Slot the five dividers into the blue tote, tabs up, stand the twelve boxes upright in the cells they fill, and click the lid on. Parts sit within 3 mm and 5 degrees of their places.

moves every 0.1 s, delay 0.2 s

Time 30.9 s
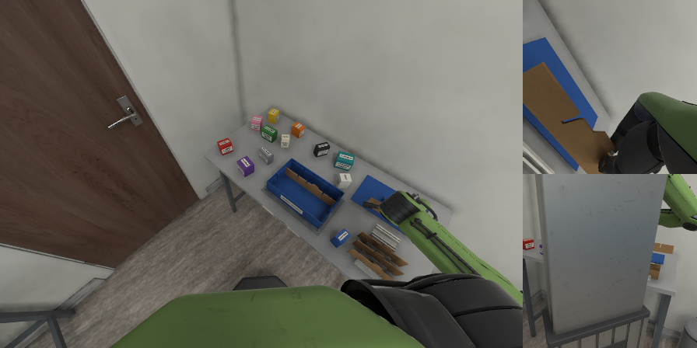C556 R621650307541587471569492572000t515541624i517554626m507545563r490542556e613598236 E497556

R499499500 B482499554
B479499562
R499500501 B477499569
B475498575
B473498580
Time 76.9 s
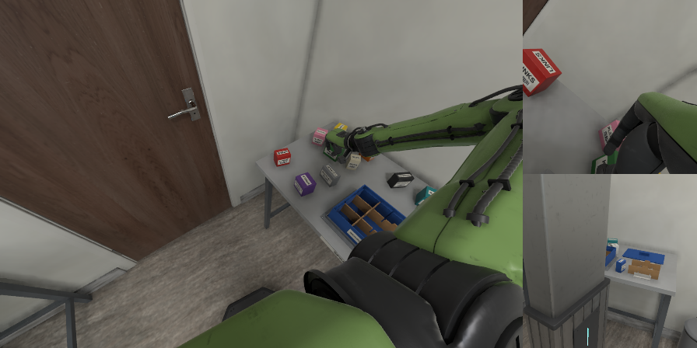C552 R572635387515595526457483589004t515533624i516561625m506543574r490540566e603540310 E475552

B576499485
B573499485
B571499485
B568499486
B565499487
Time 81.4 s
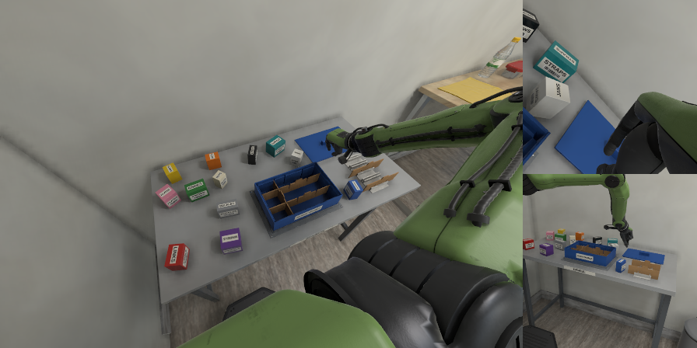C552 R572635387515596526457483589004t515533624i516561625m506543574r490540566e603540310 E475552

B500500448
B500500454
B500500461
R499499500 B500500468
B500500475
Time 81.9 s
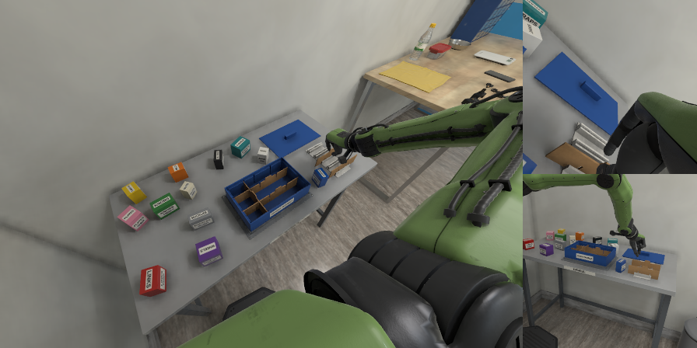C552 R572635387515596526457483589004t515533624i516561625m506543574r490540566e603540310 E475552

B500500482
R498499500 B500500490
hold
hold
hold
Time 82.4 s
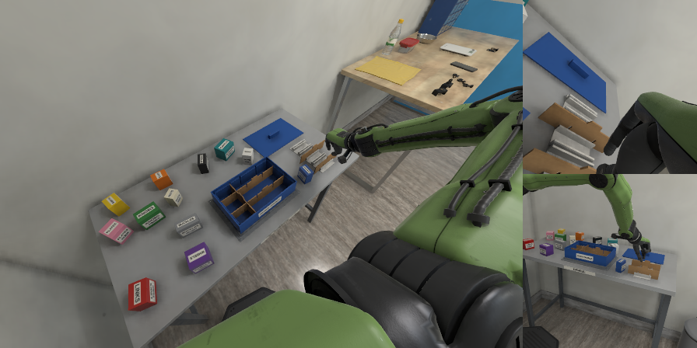C552 R572635387515595526457483589004t515533624i516561625m506543574r490540566e603540310 E475552

R500498503499498502500t500499500i499501500
R500495507497495504500
R500491511494492506500i500501500
R501489511492490507500
R503488508490490507500
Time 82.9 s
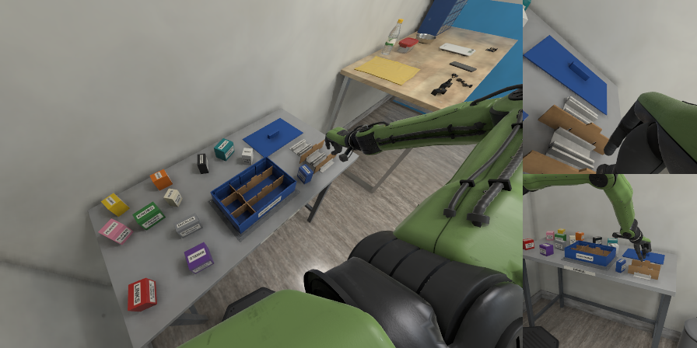C552 R571633389510597524454484587006t515532624i515561626m506543574r490540566e602538311 E475552

R505487505489490506500
R505488501490492505500
R505491500492494504500
R504495499495497502500
hold
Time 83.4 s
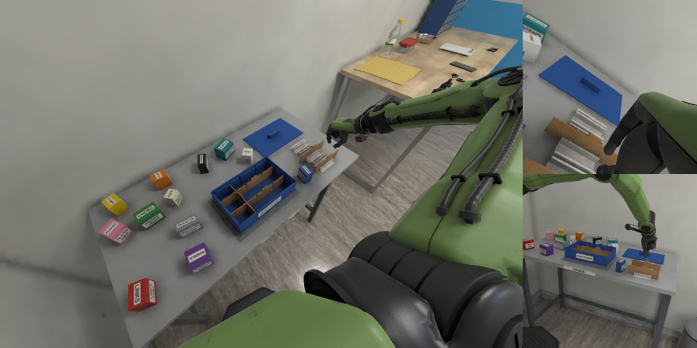C552 R573628391498600509442492581006t515532624i516561625m506543574r490540566e598535314 E475552

hold
R499500499
hold
R499502498
R499503497
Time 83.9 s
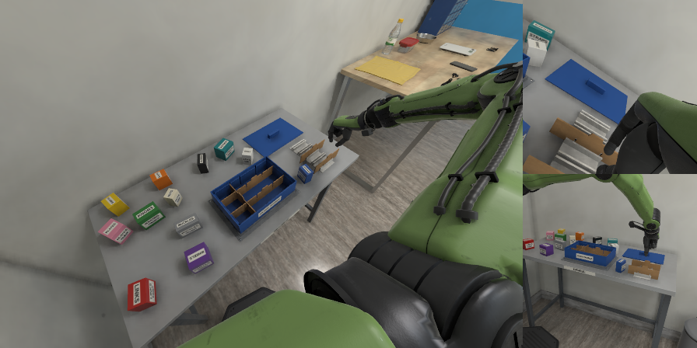C552 R574626391496600504440494580006t515532624i516561625m506543574r490540566e598534315 E475552

hold
hold
R500500500
hold
hold
R499504500e500503500
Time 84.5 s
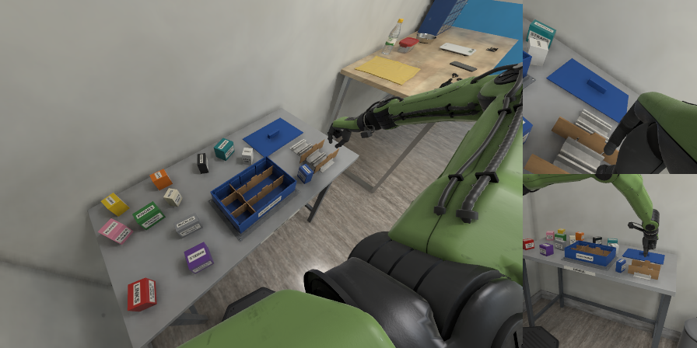C552 R574627390496600504440494580006t515532624i516561625m506543574r490540566e598535315 E475552

R499512500e500511500
R500521500e500520500
R500527500e500524500
R500530501e500525501
R500528501500500500500e500524501
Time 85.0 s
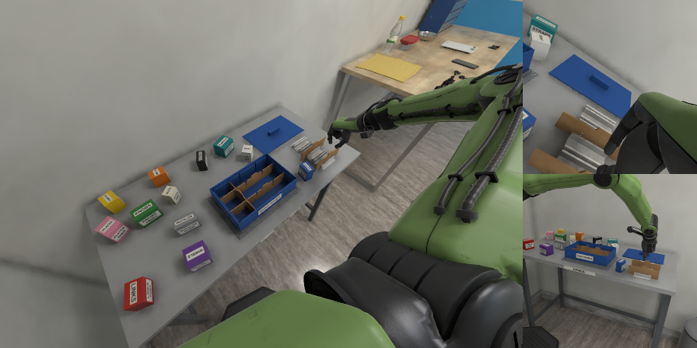C552 R574628390496600504440494580006t515532624i516561625m506543574r490540566e598534315 E475552

R499525501e500523500
R499519501e500523499
R500511501e500515499
hold
hold
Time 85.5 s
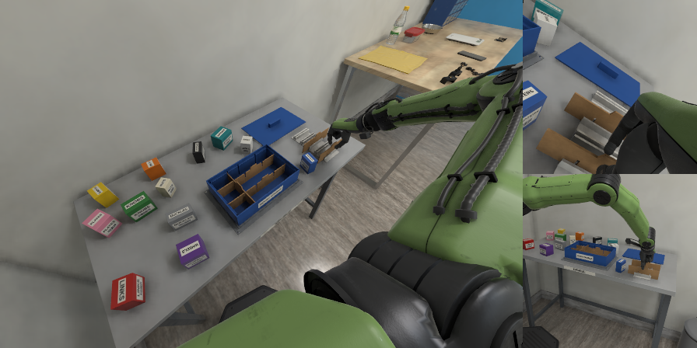C552 R574628390496600504440494580006t515532624i516561625m506543574r490540566e598535315 E475552

R499499499
hold
Rt500501500i500498500
Rt500504500i500495500
hold
Rt500504500i500495500
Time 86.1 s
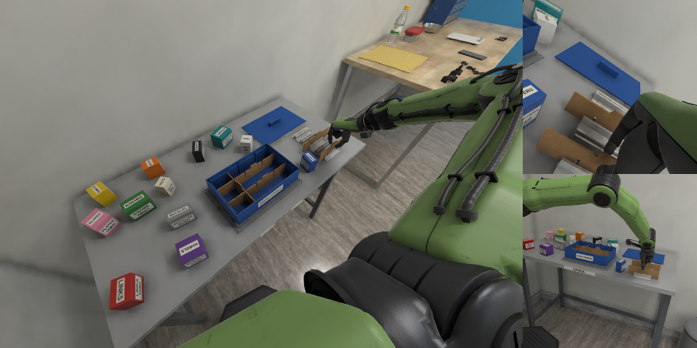C552 R574628390496600504440494580005t515532624i516561626m506543574r490540566e598535315 E475552

R500500500t500503500i500495500
Rt500503501i501495500
Rt500503500i501495499
Rt500504500
Rt500503499i500496499
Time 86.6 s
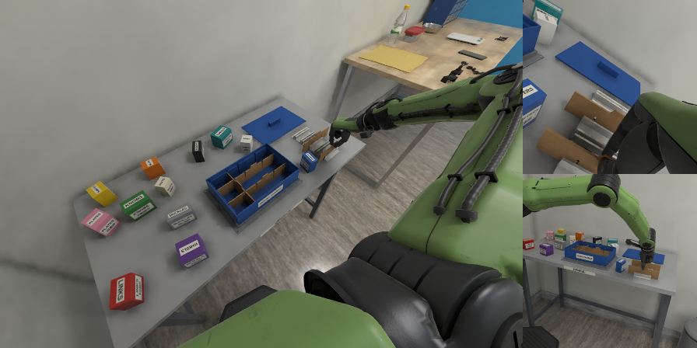C552 R574628390496600504440494580000t515537625i516554626m506543574r490540566e598535315 E475552

Rt501507498i501493498m500500498r500500499
Rt501510496i502488496m500500497r500500497
Ri502489496m500500497
Rt501511497i502489496m500500497r500500497
Rm500500497r500500497
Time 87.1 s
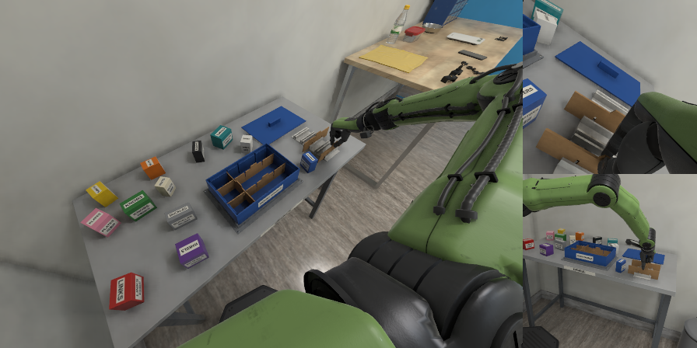C552 R574628390496600504440494580000t515539624i517552626m506543573r490540564e598535315 E475552

Rm500500497
Rt501511496m500500497r500500497
R500497500
R500491500m500500497r500501497e500491500
R500482500e500483500
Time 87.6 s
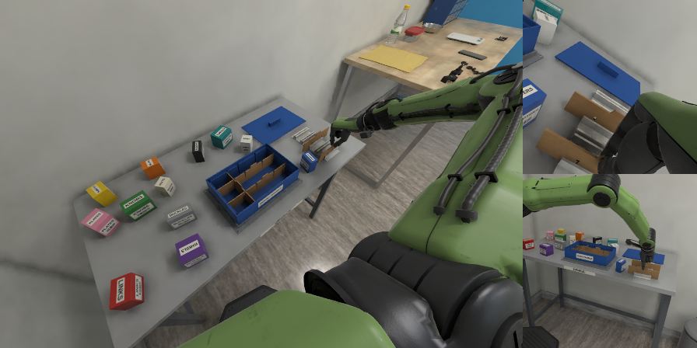C552 R574628390496600504440494580000t515539625i517552626m506543568r490541559e598535315 E475552

R499474499m500500497r500501498e500478499
R499469499e501475499
R500472499e501476499
R500475499t502510497m500501499r500501499e500477500
R500476498e500477500
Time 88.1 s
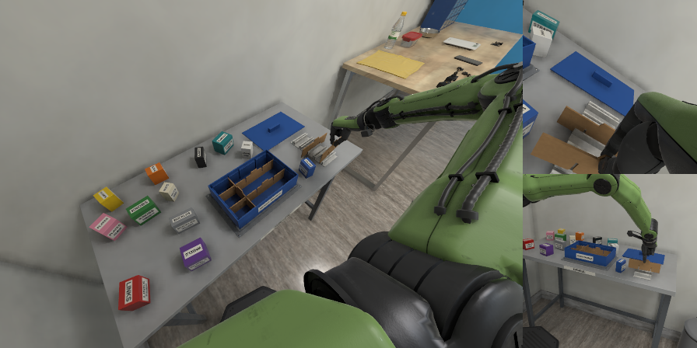C552 R574626390495600504440494580000t515539624i517552626m506543564r490542556e598535315 E475552

R500477498e500477500
R500481498e500478500
R500489498e500487500
hold
hold
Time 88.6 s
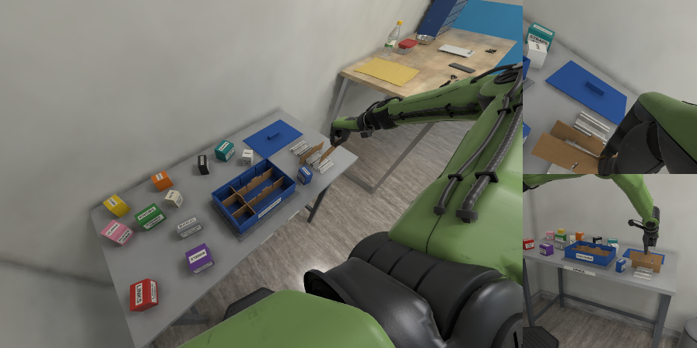C552 R574628390496600504440494580000t515539624i517552626m506544563r490543556e598535315 E475552

hold
hold
R498499500
B500500506
B500500520
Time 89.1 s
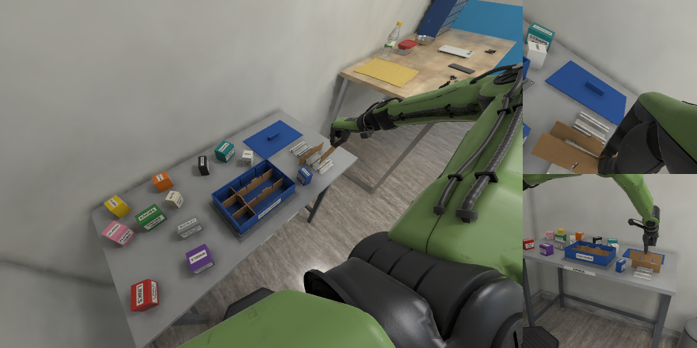C552 R574628390496600504440494580000t515539624i517552626m506544563r490543556e598535315 E475552

B500500540
R498500501 B500500556
R497499501 B500500566
R497499501 B500500567
B500500562
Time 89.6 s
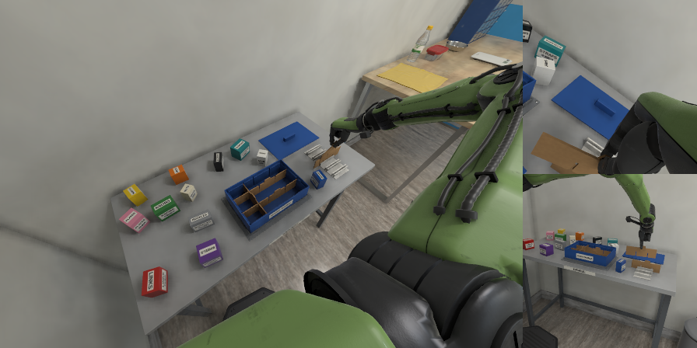C552 R573628390496600504440494580000t515539624i517552626m506544563r490543556e598535315 E475552

B500500550
R501500499 B500500533
B500500514
R503500499
hold
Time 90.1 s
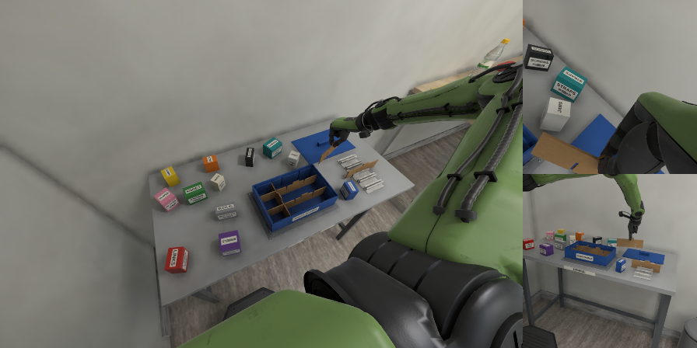C552 R573628390497600504440495580000t515539624i517552626m506544563r490543556e598534315 E475552

hold
hold
hold
R491499494500494500500
R481499488500488500500
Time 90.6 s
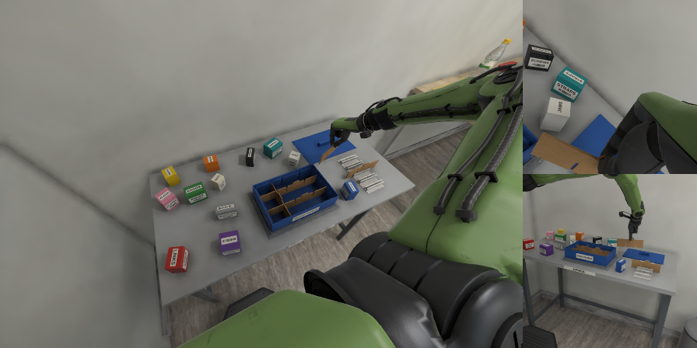C552 R573628390496600504440494580000t515539624i517552626m506544563r490543556e598535315 E475552

R469499480500480500500t503511496
R463499473500475500500
R460499468500472500500
R460499466500472500500
R462499465500472500500
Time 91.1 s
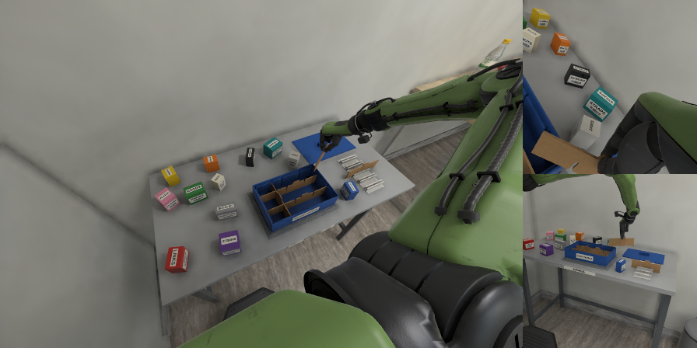C552 R559627379495600503416494554000t515539624i517552626m506544563r490543556e597533316 E475552

R463498463499473501500
R466498462499473501500
R468498461500472501500
R470498459500472501500
R472498460500473501500
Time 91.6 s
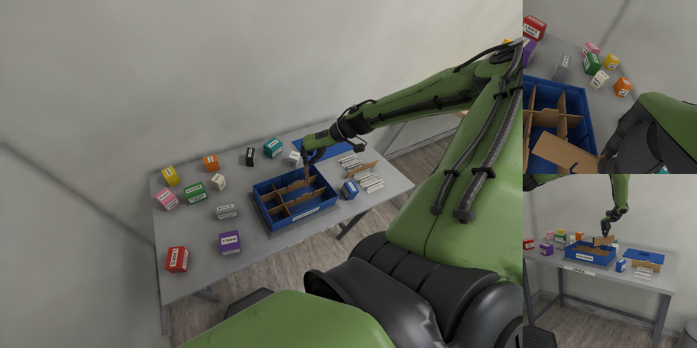C552 R541627361494600500401494508000t515539624i517552626m506544563r490543556e591528319 E475552

R478498465500477500500
R485498474500483500500
R493499485499491501500
hold
hold
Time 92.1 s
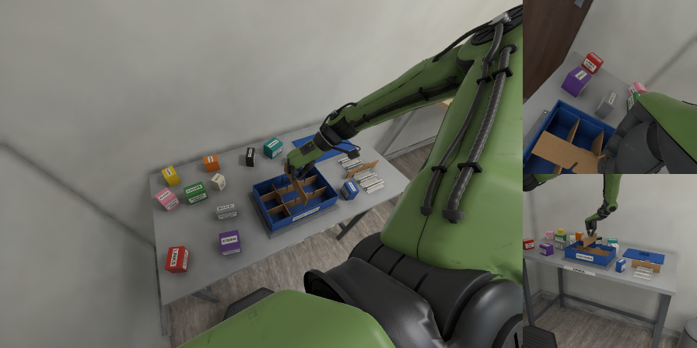C552 R531626346494600499404494474000t515539624i517552626m506544563r490543556e585523323 E475552

hold
hold
hold
R499502500
R500507500e499507500
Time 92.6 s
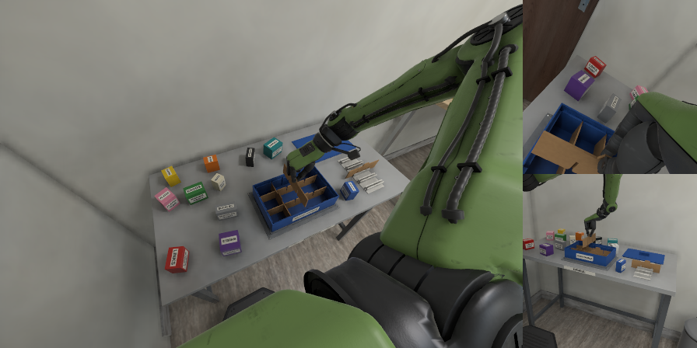C552 R531626346493600498404493473000t515539624i517552626m506544563r490543556e585523322 E475552

R500512500e499511500
R500512501e499511500
hold
R499501500
hold
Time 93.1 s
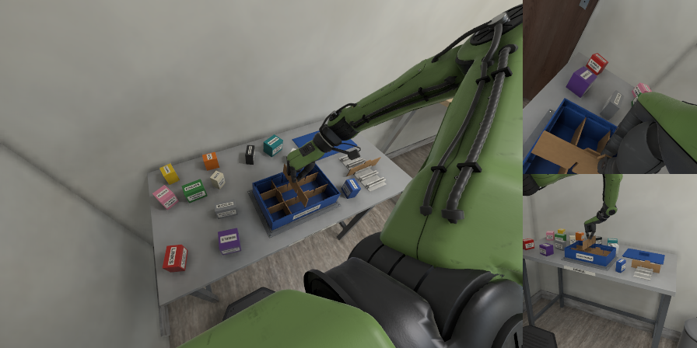C552 R531626346493600498404493474000t515539624i517552626m506544563r490543556e585523322 E475552

hold
R500500500
hold
R500497501500498500500
R500495501500497501500
R500496501
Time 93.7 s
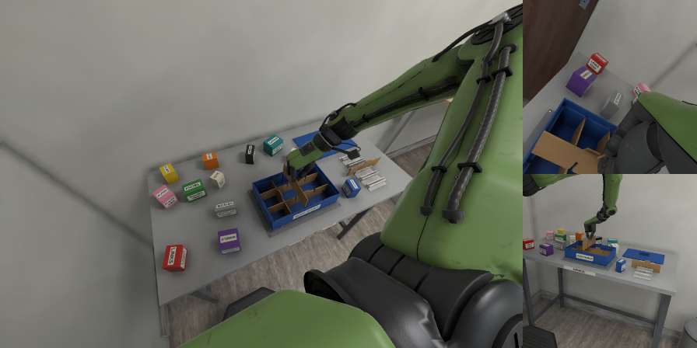C552 R531626346493600498404493473000t515539624i517552626m506544563r490543556e584523322 E475552

hold
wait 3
R500501500
hold
R500502500
R499503500
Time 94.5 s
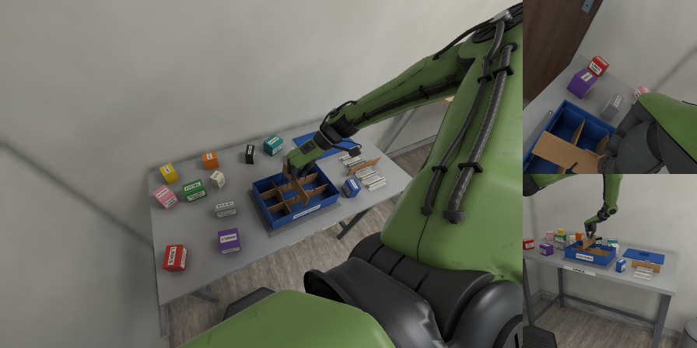C552 R531625347493600498405492471000t515539624i517552626m506544563r490543556e584523322 E475552

R499504500
R499503500
R500504500
R500504500
R500505500
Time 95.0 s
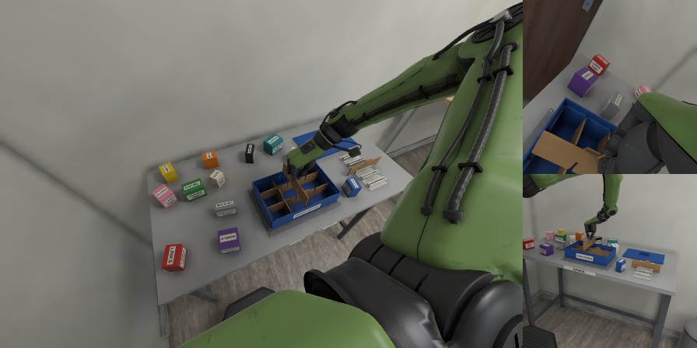C552 R531625347493600498405492471000t515539624i517552626m506544563r490543556e584522322 E475552

R500505500
R500505500e500505500
R499505500e500504500
R499506500e500505500
R500505500e500505500
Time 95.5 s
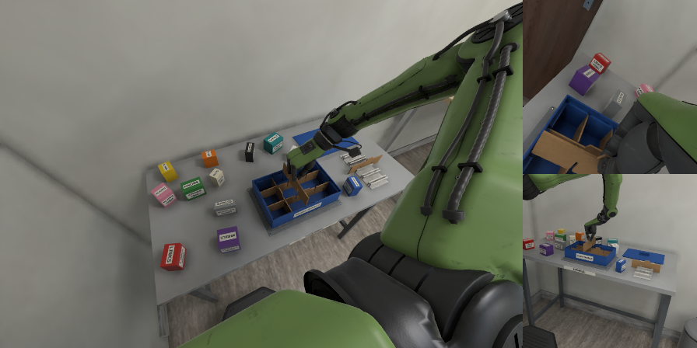C552 R532625347492600498405492471000t515539624i517552626m506544563r490543556e584523322 E475552

R500505500e501505500
R500505500
R500504500
R500504500
R499504500
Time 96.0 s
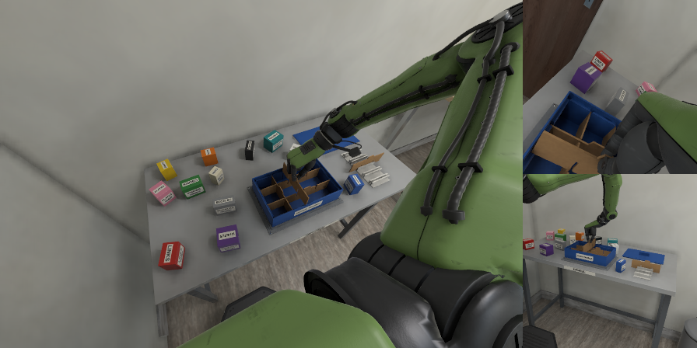C552 R531625347492600498405492471000t515539624i517552626m506544563r490543556e584522322 E475552

hold
R500502500
hold
R500502499
hold
